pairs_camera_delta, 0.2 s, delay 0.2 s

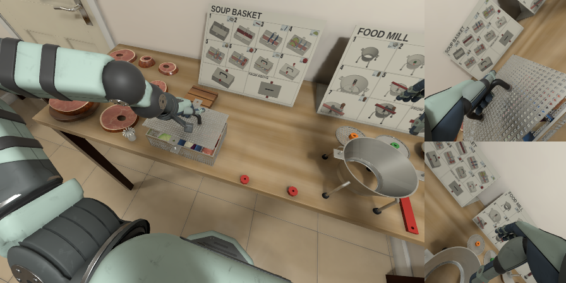R 417 -62 377, 0 55 83, 33 -79 52, 81, tips 13 -10 103, 18 89 104, 3 89 105, -11 90 102. L -81 -56 551, 1 55 83, -36 78 -51, 0, tips 54 -80 67, 19 -45 70, 4 -46 71, -10 -43 69. Base. Head 19 56. Camera 539, 0 -55 -83

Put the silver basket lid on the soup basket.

R: position x=+0 y=+0 z=+0 rotation rx=+0.0 ry=+0.0 rz=+0.0 thumb thumb_x=+0 thumb_y=+0 thumb_z=+0 | L: position x=+1 y=+0 z=+0 rotation rx=+0.1 ry=+0.0 rz=+0.0 thumb thumb_x=+0 thumb_y=+0 thumb_z=+0 index index_x=+0 index_y=+0 index_z=+0 middle middle_x=+0 middle_y=+0 middle_z=+0 ring ring_x=+0 ring_y=+0 ring_z=+0 | base forward=+0 left=+0 turn_left=+0.0 | head pan=+0.1 tilt=+0.0
